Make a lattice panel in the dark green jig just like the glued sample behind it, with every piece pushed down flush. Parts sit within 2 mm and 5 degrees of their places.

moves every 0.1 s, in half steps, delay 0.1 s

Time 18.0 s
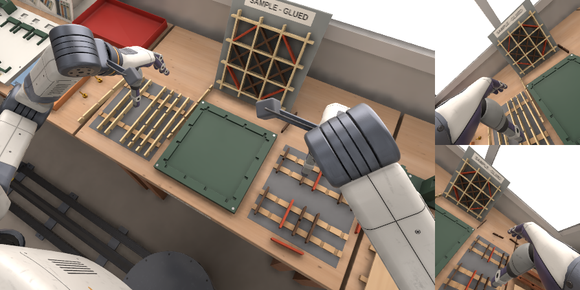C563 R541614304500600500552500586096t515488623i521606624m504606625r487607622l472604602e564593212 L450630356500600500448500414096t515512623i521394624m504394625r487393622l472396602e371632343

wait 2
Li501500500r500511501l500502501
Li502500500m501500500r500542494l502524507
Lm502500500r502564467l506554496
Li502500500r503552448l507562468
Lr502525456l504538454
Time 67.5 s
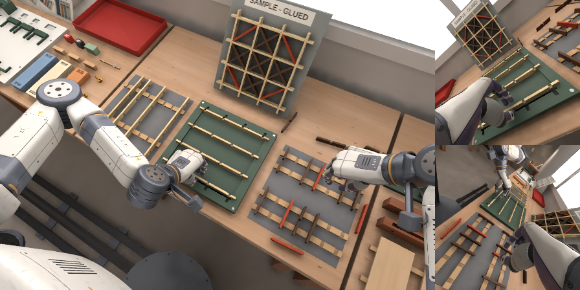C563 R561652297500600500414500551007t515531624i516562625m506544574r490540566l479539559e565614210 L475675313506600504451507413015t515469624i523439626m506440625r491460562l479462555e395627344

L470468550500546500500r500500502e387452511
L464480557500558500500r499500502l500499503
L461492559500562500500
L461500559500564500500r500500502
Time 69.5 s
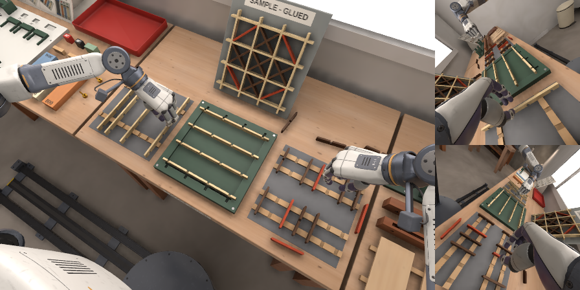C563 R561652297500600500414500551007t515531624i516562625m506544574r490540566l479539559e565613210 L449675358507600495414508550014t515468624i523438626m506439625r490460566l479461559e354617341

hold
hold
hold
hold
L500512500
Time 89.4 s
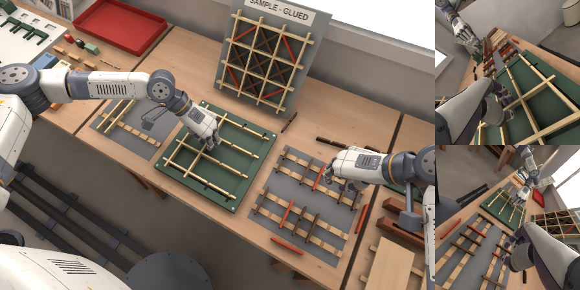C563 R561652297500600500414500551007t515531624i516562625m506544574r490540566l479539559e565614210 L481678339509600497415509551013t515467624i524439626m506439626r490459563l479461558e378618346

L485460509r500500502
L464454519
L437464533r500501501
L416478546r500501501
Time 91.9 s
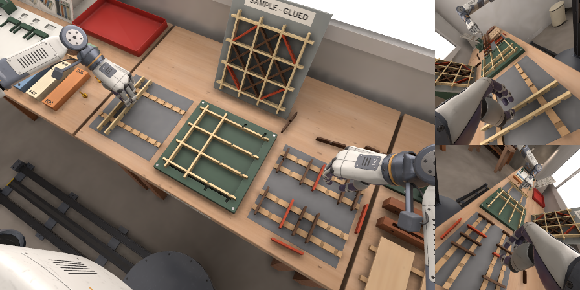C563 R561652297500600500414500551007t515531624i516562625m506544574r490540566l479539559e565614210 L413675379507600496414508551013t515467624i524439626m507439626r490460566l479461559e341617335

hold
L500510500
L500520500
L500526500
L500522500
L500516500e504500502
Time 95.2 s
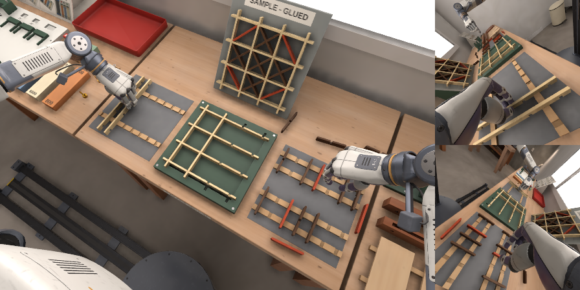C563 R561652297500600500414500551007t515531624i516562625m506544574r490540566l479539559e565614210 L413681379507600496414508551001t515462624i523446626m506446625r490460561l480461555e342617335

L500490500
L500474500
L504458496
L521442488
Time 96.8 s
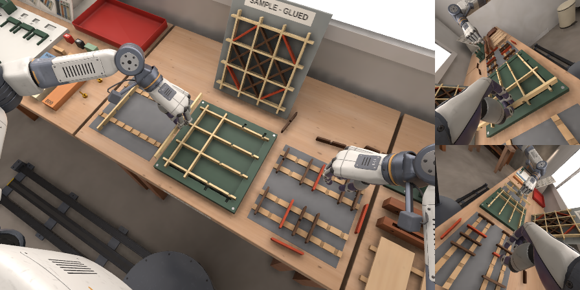C563 R561652297500600500414500551007t515531624i516562625m506544574r490540566l479539559e565614210 L466667348505600497414506551001t515462624i523446626m506446625r490460561l480461555e366613345

L607500442
L601500444502500500500
L594502447502500500500e588492507
Re500500500 L582510454
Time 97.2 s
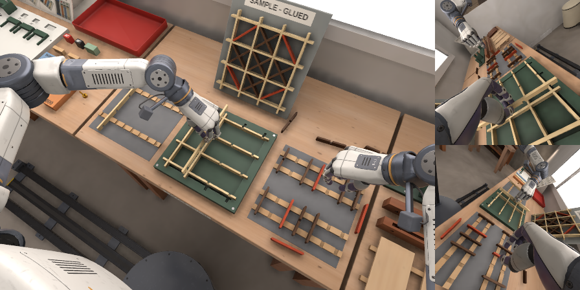C563 R561652297500600500414500551007t515531624i516562625m506544574r490540566l479539559e565614210 L486667336504600498414505551001t515462624i523446626m506446625r490460561l480461555e384612347

L565516463
L542522475500500500500
L521530486
L508522497
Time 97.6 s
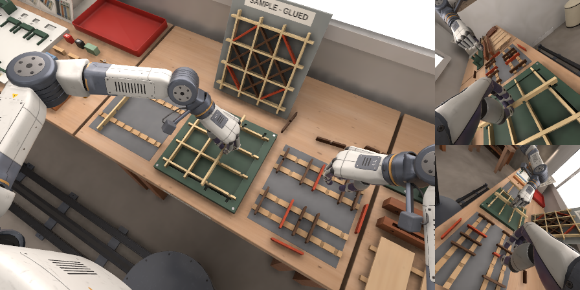C563 R561652297500600500414500551007t515531624i516562625m506544574r490540566l479539559e565614210 L496671330503600498414504551001t515462624i523446626m506446625r490460561l480461555e394612346

L502514500
hold
hold
L500500500
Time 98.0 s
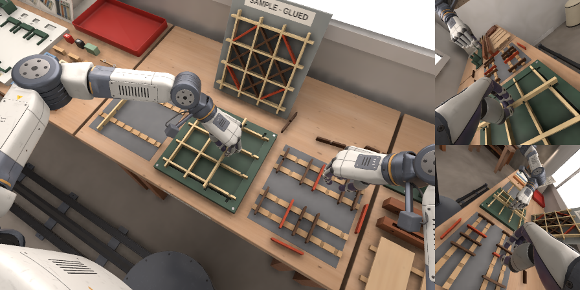C563 R561652297500600500414500551007t515531624i516562625m506544574r490540566l479539559e565614210 L496673330504600498414504550001t515462624i523446626m506446625r490460561l480461555e394613346

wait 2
L500502500498500500500
hold
L500504500496500500500
L502504500496500500500
L500506500
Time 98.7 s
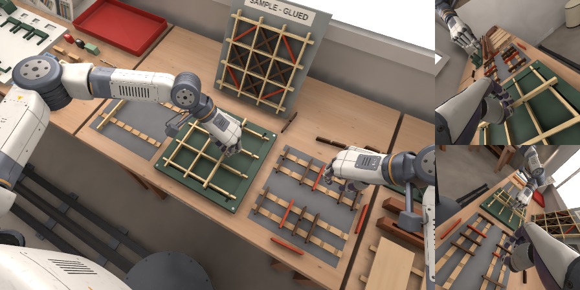C563 R561652297500600500414500551007t515531624i516562625m506544574r490540566l479539559e565614210 L496674330504600496414505550001t515462624i523446626m506446625r490460561l480461555e394615346

L500506500
L500508500
L500508500
L500508500
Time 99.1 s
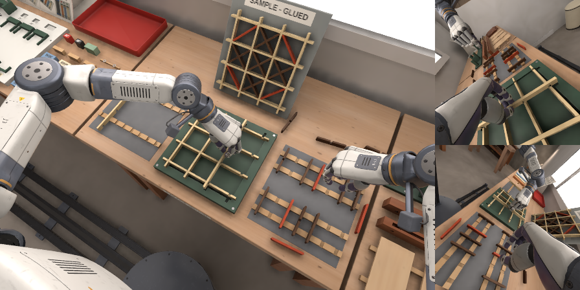C563 R561652297500600500414500551007t515531624i516562625m506544574r490540566l479539559e565614210 L496675330504600495414506550001t515462624i523446626m506446625r490460561l480461555e395616346

L500510500
L500510500
L500510500
L500510500
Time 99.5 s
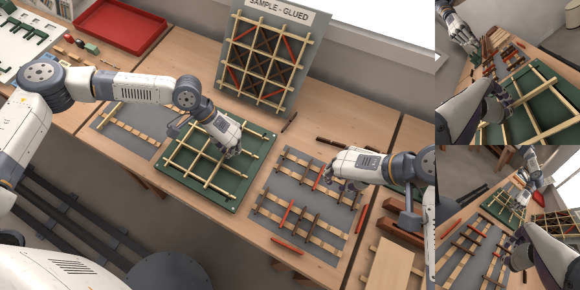C563 R561652297500600500414500551007t515531624i516562625m506544574r490540566l479539559e565614210 L496677330504600495414506550001t515462624i523446626m506446625r490460561l480461555e395617346

L500512500
hold
L500504500
hold
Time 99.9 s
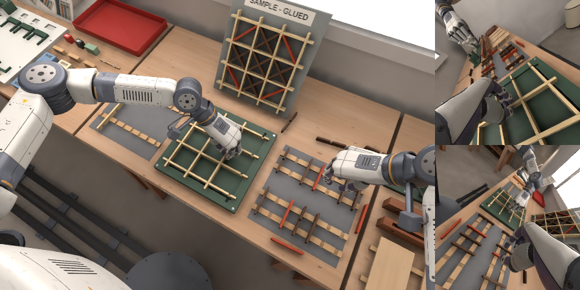C563 R561652297500600500414500551007t515531624i516562625m506544574r490540566l479539559e565614210 L496679330504600495414506550001t515462624i523446626m506446625r490460561l480461555e395618346

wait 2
Lt501490497i499505498m500505498
Lt499500500i500501500m500501500
Lt500502500i500498500m500498500
Lt500504500i500496500m500496500
Lt500505500i500492500m500493500r500500501l500500501
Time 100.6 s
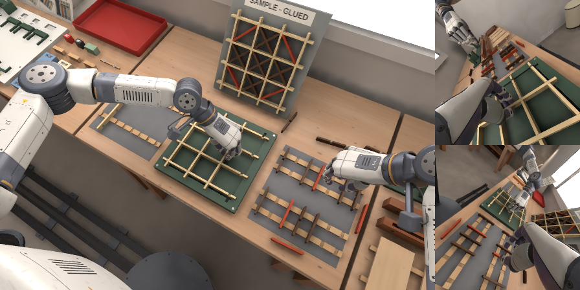C563 R561652297500600500414500551007t515531624i516562625m506544574r490540566l479539559e565614210 L496679330504600495414506550005t514465624i523444626m506444625r490460561l480461555e395618346

Li500493500r500500502l500500503
Lt501501500i500496500r500499503
Lm500499500r500499503l500500503
L500498500r500500502
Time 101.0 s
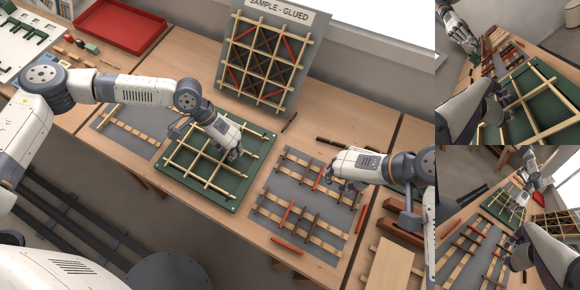C563 R561652297500600500414500551007t515531624i516562625m506544574r490540566l479539559e565614210 L496679330504600495414506550014t515468624i523438626m506438625r490459564l479461558e395618346

L500494500i500501500r500500502
L500484502l500500501
L496472502
L481462511
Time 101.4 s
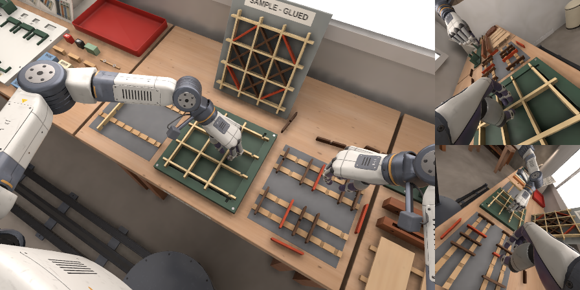C563 R561652297500600500414500551007t515531624i516562625m506544574r490540566l479539559e565614210 L496676331504600495414506550014t515467624i523439626m506438625r490459566l479461559e394617346

L458458523
L433466539
L414482548e420494500
L402494555e410498495
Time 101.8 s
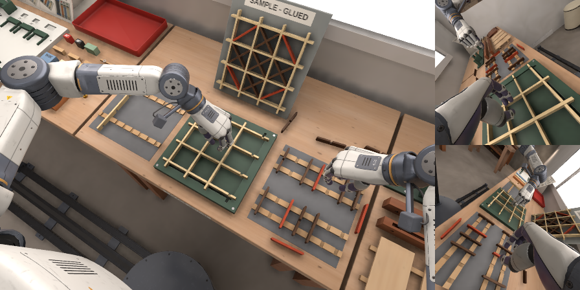C563 R561652297500600500414500551007t515531624i516562625m506544574r490540566l479539559e565614210 L485670337504600495414506550013t515467624i523439626m506439625r490459566l479461559e383614347

L399500556e412498491
L397500556500500500500e411506485
L399500556500500498500e415504481
L397500556e425504480
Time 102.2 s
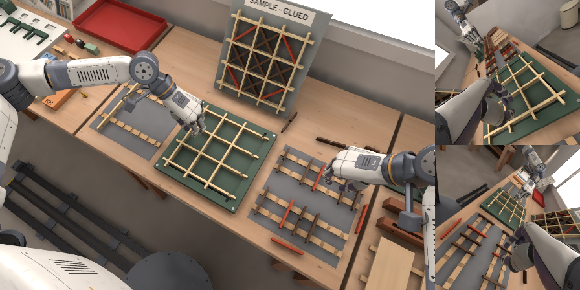C563 R561652297500600500414500551007t515531624i516562625m506544574r490540566l479539559e565613210 L465669349505600496414507550013t515467624i523439626m506438625r490459566l479461559e365615345

L397502556e431502479
L399500556e436498477
L401500557500500500500e444498478
L399500556e446498476
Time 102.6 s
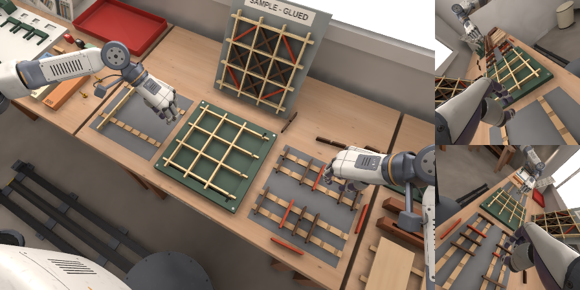C563 R561652297500600500414500551007t515531624i516562625m506544574r490540566l479539559e565614210 L445669360506600496414507550013t515467624i523439626m506439625r490459566l479461559e352615341

L400500555e452498476
L399500556500502500500e458498477
L399500558e467498481
L404502555500500500500e473500484
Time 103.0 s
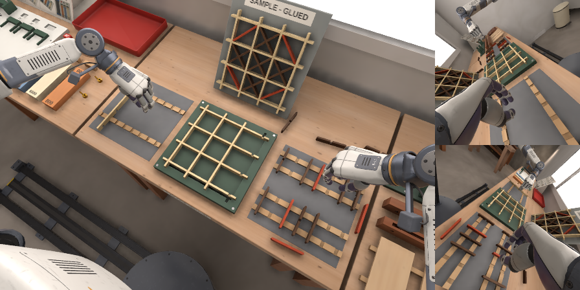C563 R561652297500600500414500551007t515531624i516562625m506544574r490540566l479539559e565613210 L426669372507600496414508551013t515467624i523439626m506438625r490459566l479461559e343614336

L410504549e479498488
L423508542500500500500
L435514537
L452520526
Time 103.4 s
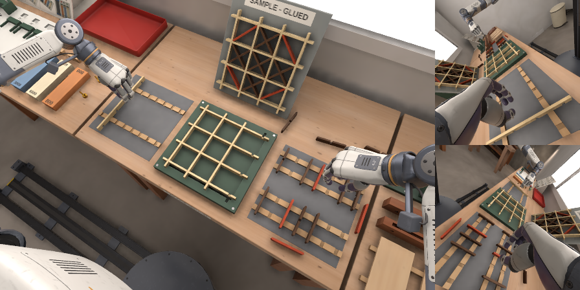C563 R561652297500600500414500551007t515531624i516562625m506544574r490540566l479539559e565614210 L410671381507600496414508550013t515467624i523439626m506439625r490459566l479461559e340615335

L471526516
L485522509
L496516504
L500508502
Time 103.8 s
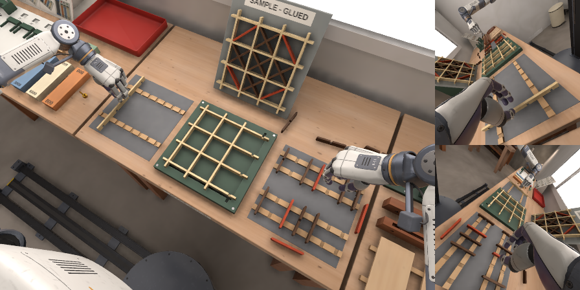C563 R561652297500600500414500551007t515531624i516562625m506544574r490540566l479539559e565614210 L406675383507600496414508551013t515467624i523439626m506439625r490459566l479461559e340616335

L502504500
hold
hold
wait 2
L500510500
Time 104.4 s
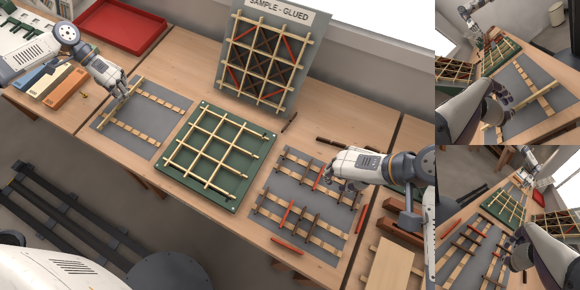C563 R561652297500600500414500551007t515531624i516562625m506544574r490540566l479539559e565614210 L406675383507600496414508551013t515467624i523439626m506439625r490459566l479461559e340616335

L500520500
L500524500
L500522500
L500516500
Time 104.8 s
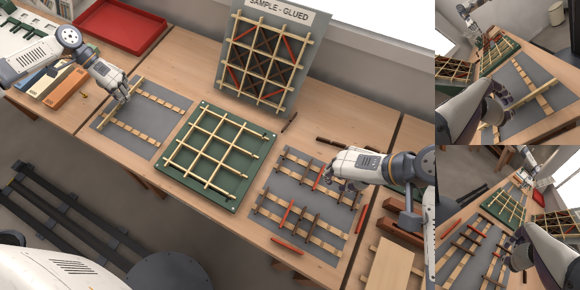C563 R561652297500600500414500551007t515531624i516562625m506544574r490540566l479539559e565614210 L406679383507600496414508551013t515467624i523439626m506439625r490459566l479461559e341618335

L500510500
hold
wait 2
Lt500496500i500506500m500505500
hold
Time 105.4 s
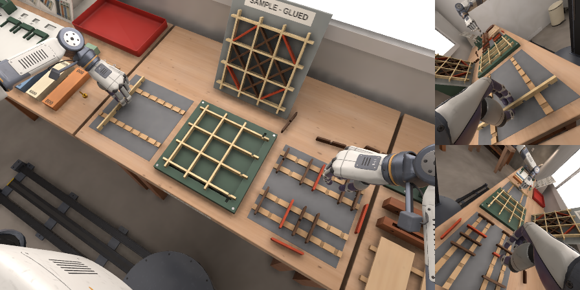C563 R561652297500600500414500551007t515531624i516562625m506544574r490540566l479539559e565614210 L406681383507600496414508551013t515467624i523439626m506439625r490459566l479461559e341618335

Lt500496500i500506500m500505500
Lt500496500i500507499m500505499
Lt500496500i500504500m500505500
Lt500501500i500501499m500505500
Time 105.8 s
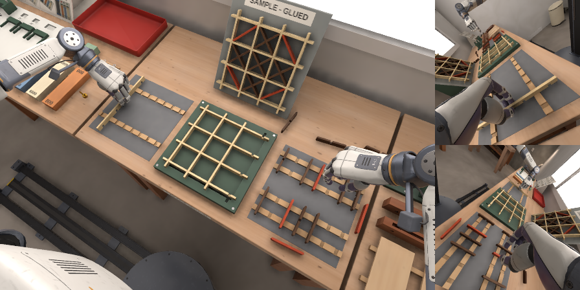C563 R561652297500600500414500551007t515531624i516562625m506544574r490540566l479539559e565614210 L406681383507600496414508551003t515464625i524446626m506445625r490459566l479461559e341618335

Lt500492497i499505498m500502498
Lt501484494i498508496m499505496r500500497l500499498
Lt502476491i497511496m499507495l501500497
Lt502478492m499508496l501499497
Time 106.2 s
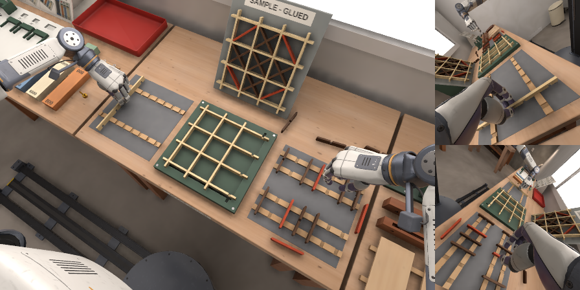C563 R561652297500600500414500551007t515531624i516562625m506544574r490540566l479539559e565614210 L406681383507600496414508551001t515463624i524447625m506446625r490459564l479461558e341618335

Lr500500497l501499497
Lt503480492i497512495m499509495l501501498
hold
hold
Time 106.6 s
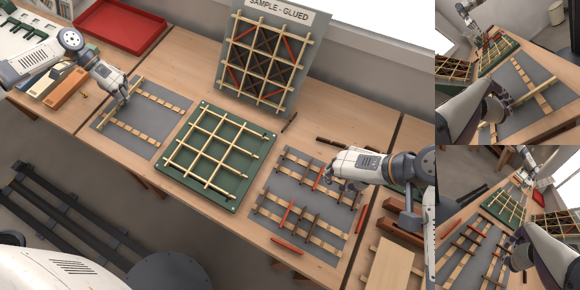C563 R561652297500600500414500551007t515531624i516562625m506544574r490540566l479539559e565614210 L406681383507600496414508550001t515462624i523446626m505446625r491459561l480462555e341618335

Li498512495
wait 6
L500498500
L500492500
L500478500
L502462498
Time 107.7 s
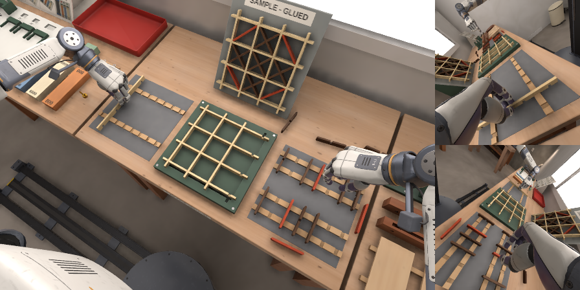C563 R561652297500600500414500551007t515531624i516562625m506544574r490540566l479539559e565614210 L406680383507600496414508550001t515462624i524446626m505446625r491459561l480462555e341618335

L515446491
L534436481e496476500
L561448467e504480504
L584470454e510484507
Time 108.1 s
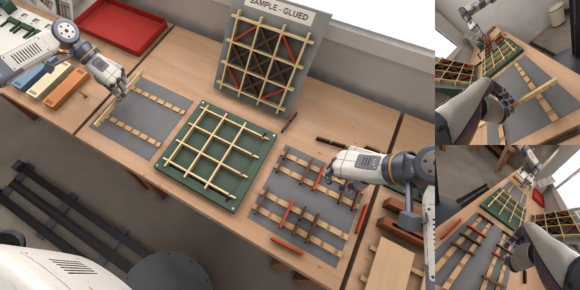C563 R561652297500600500414500551007t515531624i516562625m506544574r490540566l479539559e565613210 L410669381507600496414508550001t515462624i524447626m505446625r491459561l480462555e340614335

L598490445
L600496445500500500500
L600500445
L601500444500500500500
